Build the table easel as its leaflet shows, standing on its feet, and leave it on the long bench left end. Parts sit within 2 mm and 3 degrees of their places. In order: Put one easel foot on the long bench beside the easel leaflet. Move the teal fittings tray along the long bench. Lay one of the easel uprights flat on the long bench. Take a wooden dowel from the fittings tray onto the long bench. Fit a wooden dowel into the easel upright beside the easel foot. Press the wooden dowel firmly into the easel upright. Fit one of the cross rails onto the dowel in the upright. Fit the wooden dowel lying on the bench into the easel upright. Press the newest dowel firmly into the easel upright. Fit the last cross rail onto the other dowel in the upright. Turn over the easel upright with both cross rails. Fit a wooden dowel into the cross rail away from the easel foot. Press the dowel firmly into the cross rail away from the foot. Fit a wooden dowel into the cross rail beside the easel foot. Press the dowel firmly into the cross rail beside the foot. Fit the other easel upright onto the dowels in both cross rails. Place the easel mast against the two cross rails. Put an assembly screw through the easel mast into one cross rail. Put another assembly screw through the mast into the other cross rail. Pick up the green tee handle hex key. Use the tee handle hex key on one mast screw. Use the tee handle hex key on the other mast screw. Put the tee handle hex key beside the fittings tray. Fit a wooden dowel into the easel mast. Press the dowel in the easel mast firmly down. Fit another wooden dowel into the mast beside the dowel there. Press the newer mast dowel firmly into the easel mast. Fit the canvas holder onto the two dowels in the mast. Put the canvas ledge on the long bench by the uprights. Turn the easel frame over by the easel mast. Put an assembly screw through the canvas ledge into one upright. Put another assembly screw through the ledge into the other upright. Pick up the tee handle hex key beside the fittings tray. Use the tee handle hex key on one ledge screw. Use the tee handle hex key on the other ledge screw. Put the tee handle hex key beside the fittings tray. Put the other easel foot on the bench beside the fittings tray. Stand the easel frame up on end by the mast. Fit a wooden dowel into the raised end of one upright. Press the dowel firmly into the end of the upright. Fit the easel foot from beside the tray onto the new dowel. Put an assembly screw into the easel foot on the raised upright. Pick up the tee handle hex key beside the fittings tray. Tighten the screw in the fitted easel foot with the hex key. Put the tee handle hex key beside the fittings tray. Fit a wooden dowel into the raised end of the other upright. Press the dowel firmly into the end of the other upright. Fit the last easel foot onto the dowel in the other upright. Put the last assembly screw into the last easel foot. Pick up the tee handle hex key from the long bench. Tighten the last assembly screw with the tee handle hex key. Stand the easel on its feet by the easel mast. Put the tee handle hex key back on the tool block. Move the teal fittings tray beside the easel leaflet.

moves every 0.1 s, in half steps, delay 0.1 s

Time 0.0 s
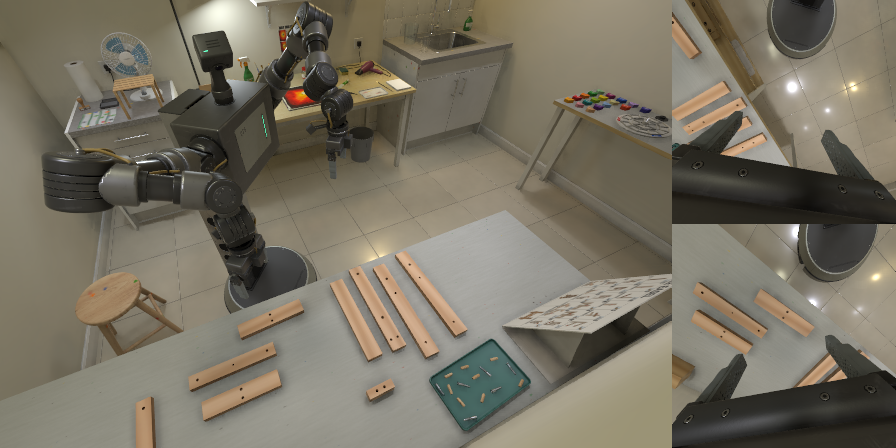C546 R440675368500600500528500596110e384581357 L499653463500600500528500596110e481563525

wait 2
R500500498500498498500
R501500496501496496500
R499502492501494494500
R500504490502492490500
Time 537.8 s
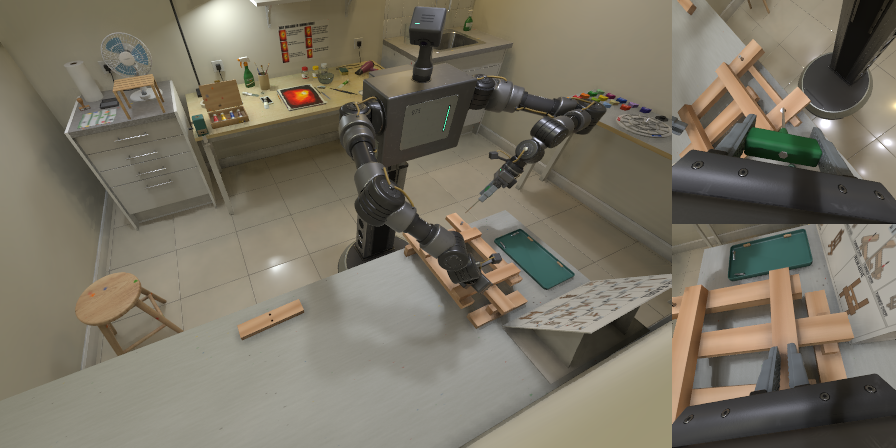C546 R615714388557576531548500412012e525629393 L632692465453588492552535578075e717629495

L454476484519480475500e421412382
L460488487523450486500
L464496487526428492500e446466440
L466502488527416497500e452460453
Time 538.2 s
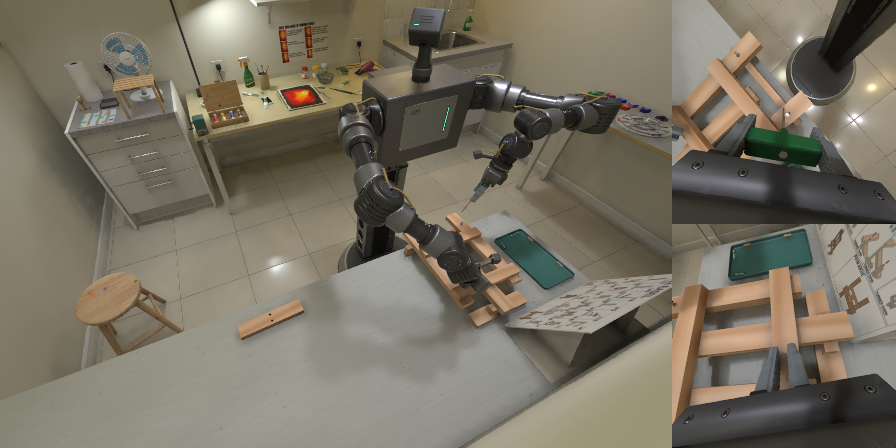C546 R614715388557576531548500412012e525629393 L624688462468595497545518587075e706618478

L470502487527416497500e456464460
L479502492518444499500e472480477
L491498496506476499500
hold
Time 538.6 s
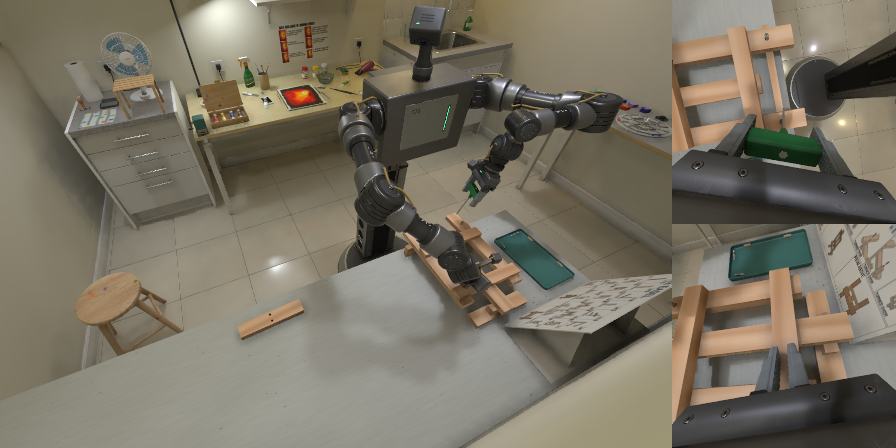C546 R614714388557576531548500412012e525628393 L618688460472596498495501600075e697611470

L502500502500500500500
hold
L491500496506482499500
L479500490514448499500
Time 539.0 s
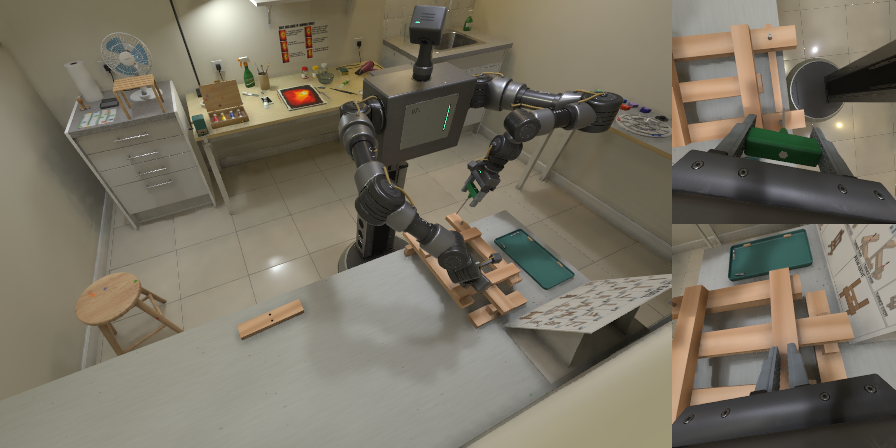C546 R615714388557576531548500412012e525629393 L619688460472596497494501600075e697611470

L470502485521422498500
L466502484523412496500
L464502485523410496500
L464502485523408496500e449488467
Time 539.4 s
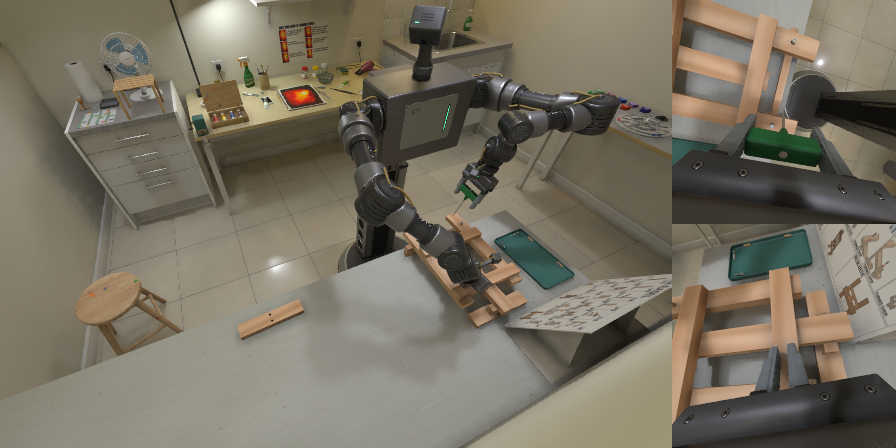C546 R615714388557576531548500412012e525628393 L614689457475597497451490587075e690610464

L466502486521408496500e446484470
L466502488521408496500
L466502488519408495500
L466502488519408495500
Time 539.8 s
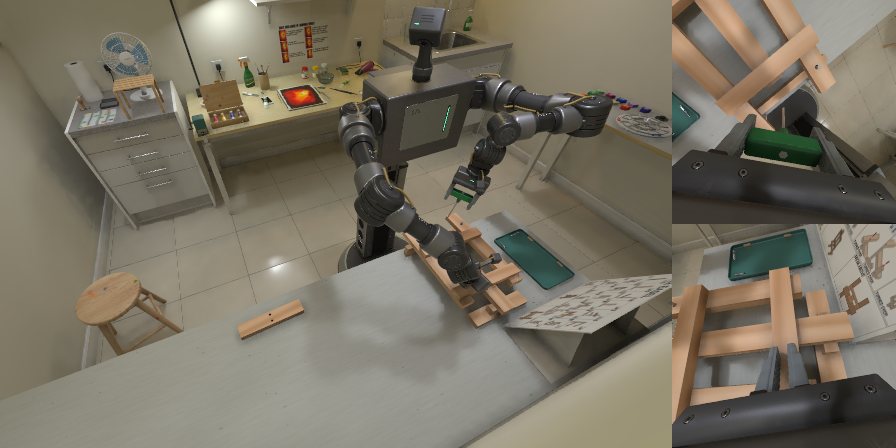C546 R615714388557576531548500412012e525629393 L607689454479598498410482539075e680608458

L466500486517408495500e449484477
L466500486517406497500e442468484
L466502486515406497500e446470484
L466504488513408494500
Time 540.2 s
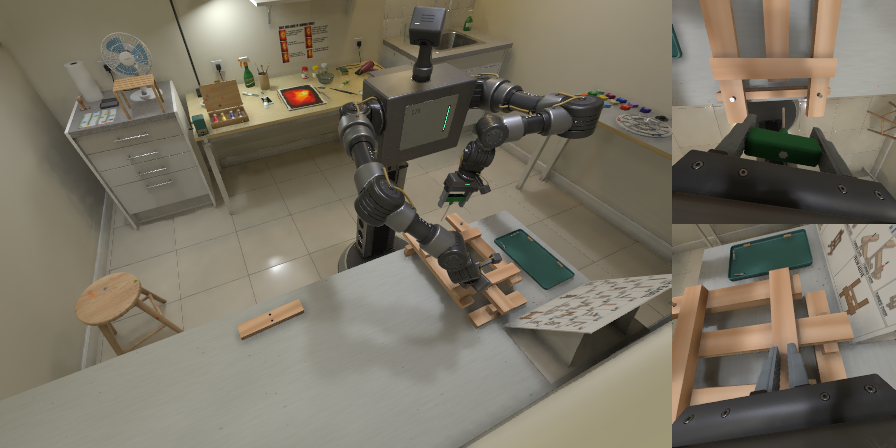C546 R615714388557576531548500412012e525629393 L600690452484599498404484475075e669605453

L466504488513408494500
L466502486513406496500
L466500484511406496500e451486489
L468500486509408495500e448476493
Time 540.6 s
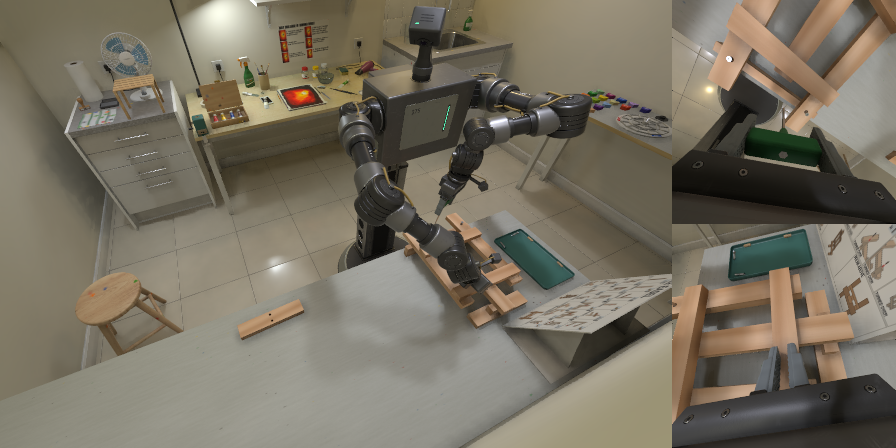C546 R615714388557576531548500412012e525629393 L592690449489599499445493417075e657603449

L468500488509406495500e448484493
L467500490509406495500e453498492
L466500488507406495500e451504491
L466502486505406495500e446488496
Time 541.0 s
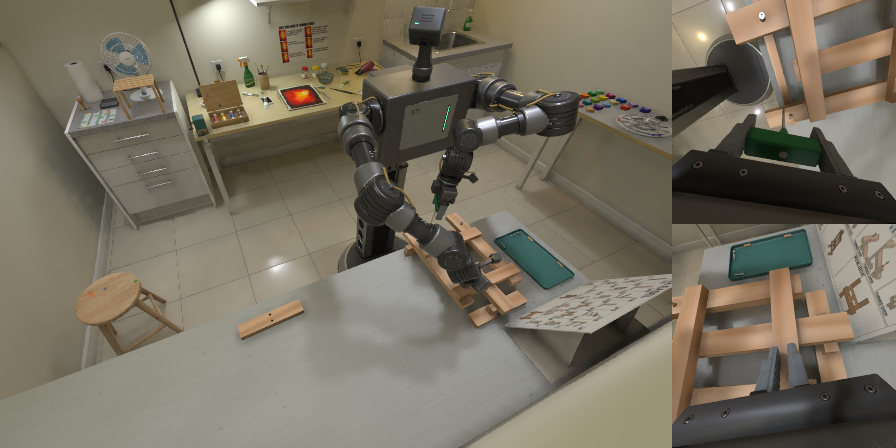C546 R615714388557576531548500412012e525629393 L586690446493600499498499400075e649601448

L466502486505406495500e443484498
L466500486505406495500e450494497
L468504488503416496500e458512495
L473512489501428496500e465522494
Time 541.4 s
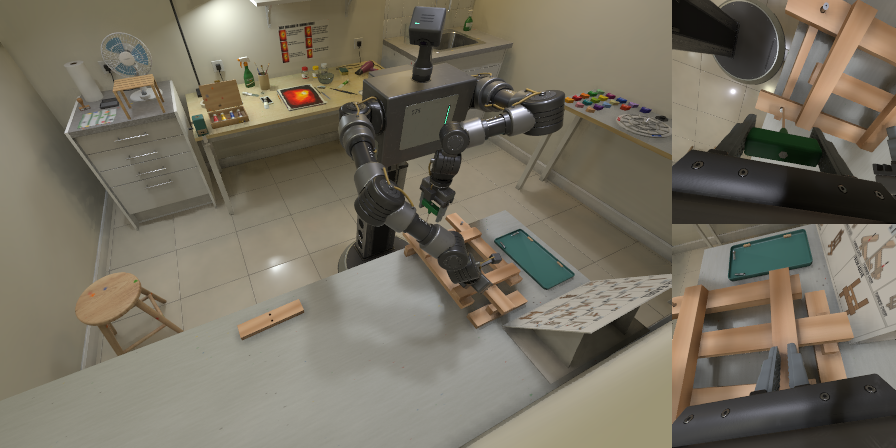C546 R615714388557576531548500412012e525629393 L579691443498600499564501424075e636600447

L483522491501448496500e470522495
L491532494500468498500
L494534499500486500500
L498526502
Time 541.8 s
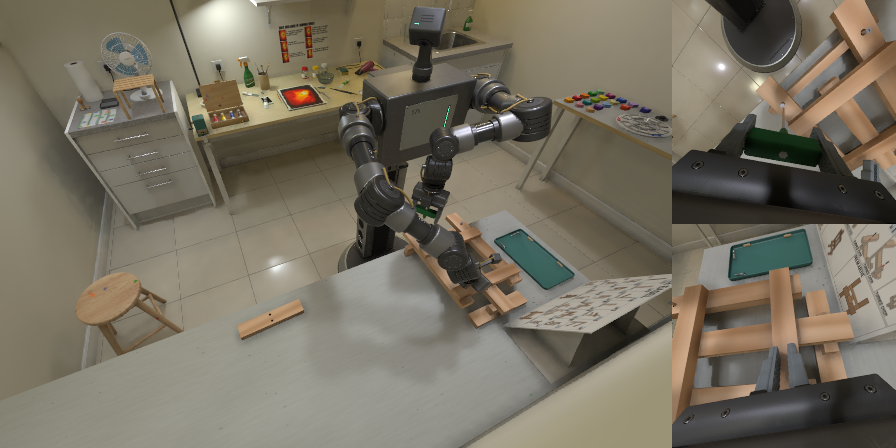C546 R615714388557576531548500412012e525629393 L575696441500600500585500448075e632605446

L500514502
L500506500
L500500500500498500500
hold
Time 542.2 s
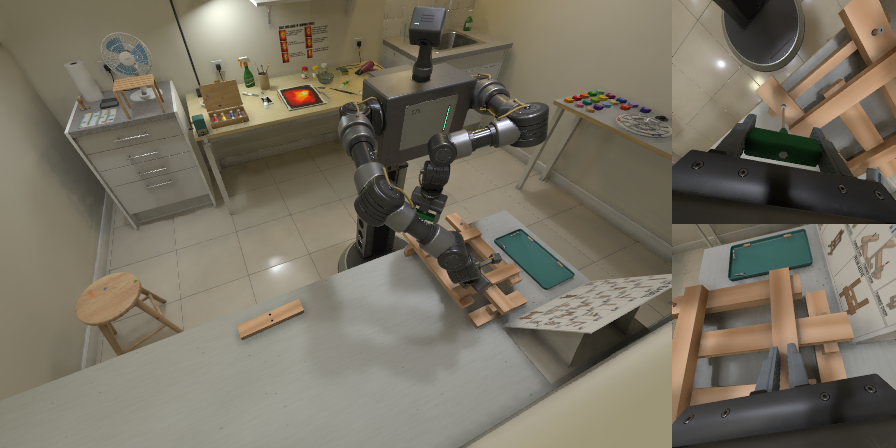C546 R615714388557576531548500412012e525629393 L575699441500600499586500448075e632607446

hold
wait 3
L502500502
hold
hold
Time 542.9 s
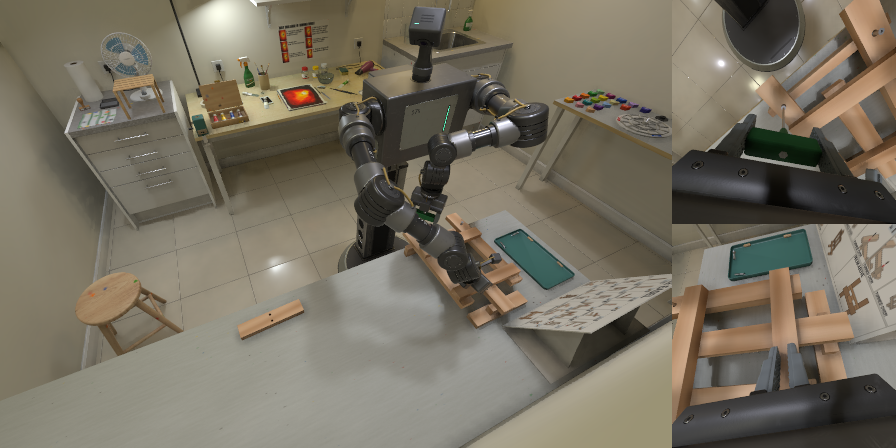C546 R615714388557576531548500412012e525629393 L575699442500600500586500449075e632607446

hold
R502504502
R502508502
R502514502
R502518500
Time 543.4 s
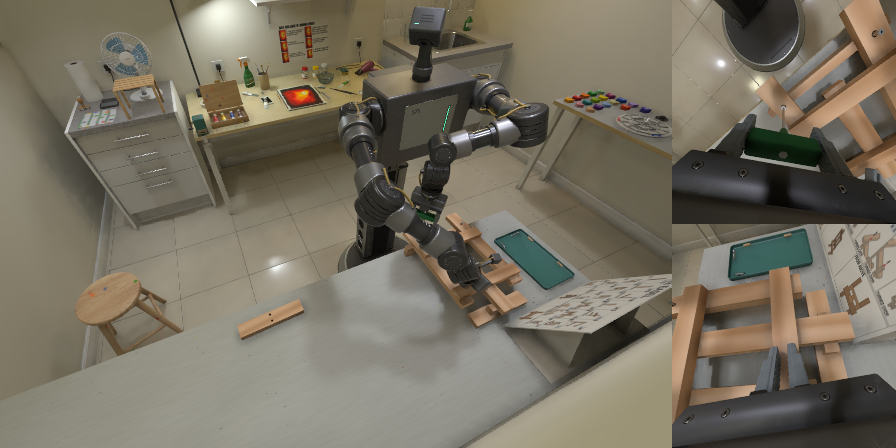C546 R615715388557576531548500412012e525630393 L575699442500600500586500449075e632607446

R504518503
R504514501
R502512502
R502514502
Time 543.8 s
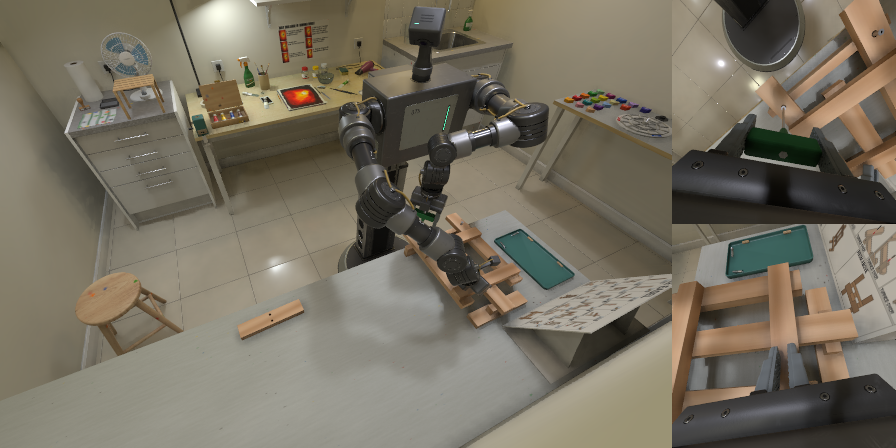C546 R615717388557576531548500412012e526631394 L575699442500600499586500449075e632607446

hold
hold
L501504494498500500500
L501510492
L501512494
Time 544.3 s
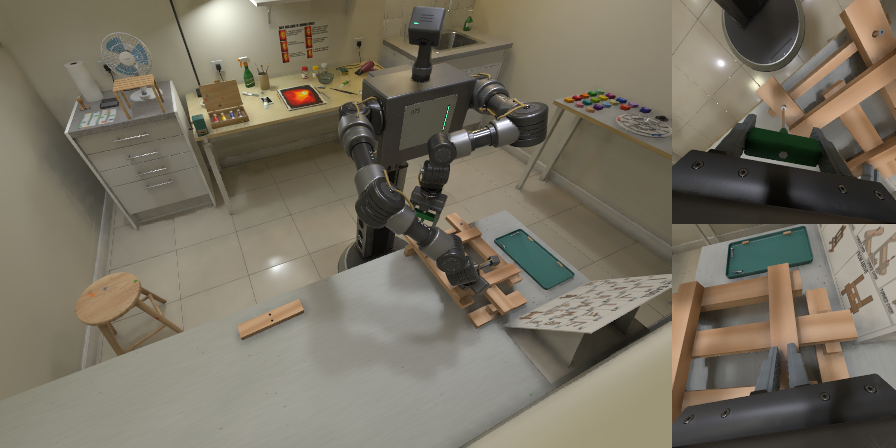C546 R615718388557576531548500412012e526631394 L575699441500600499586499449075e631608445

L501510496
L500506498
L502508498500504500500
L502506498500516500500
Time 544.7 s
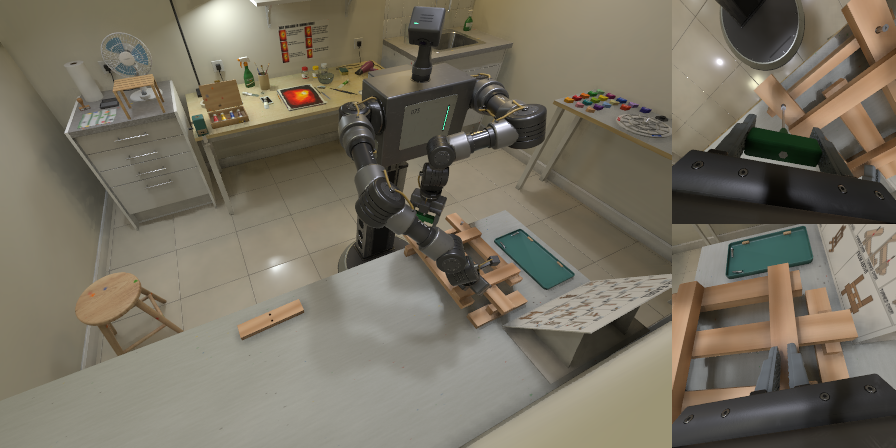C546 R615718388557576531548500412012e526631394 L575701441500600498586499449075e631608445

L502506498500532500500
L502504498500540500500
L504504499500542500500
L504504499502542500500
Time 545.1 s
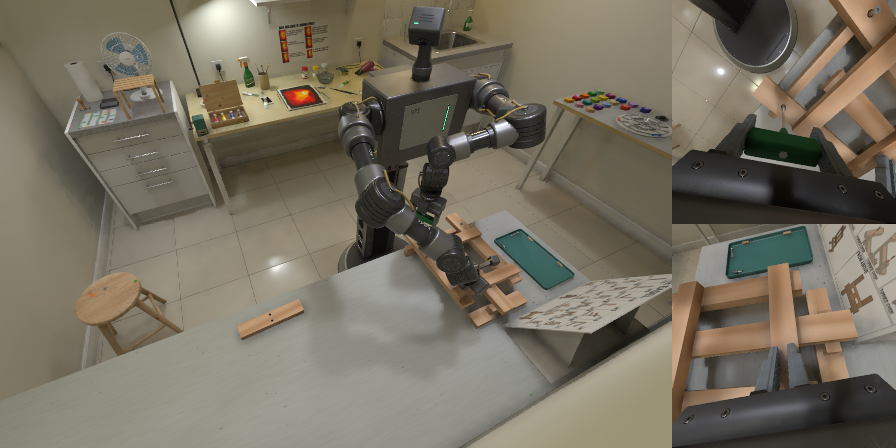C546 R615718388557576531548500412012e526631394 L575701441500600498576499435075e631608445

L505504497502544500500
L503504496500544500500e493486503
L503504496500544500500
L503504496500542498500
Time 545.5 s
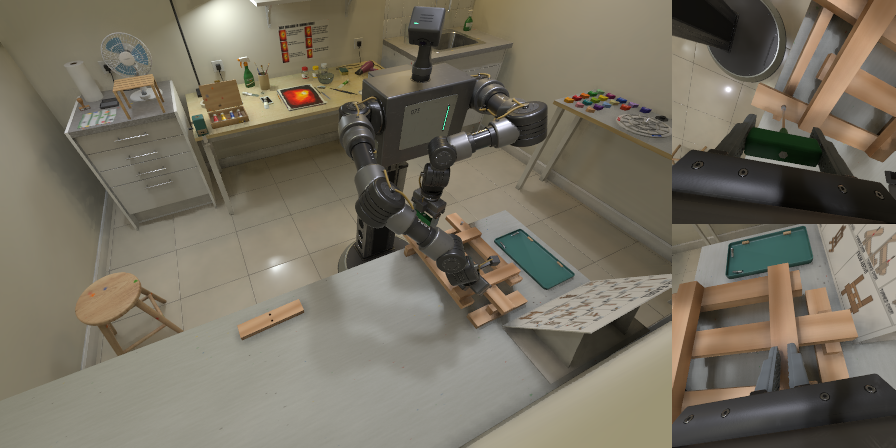C546 R615718388557576531548500412012e526631394 L575701441499600498551499414075e631605446

L503506496502544498500
L502506498500544500500
L504506499500544500500
L504506499500544500500
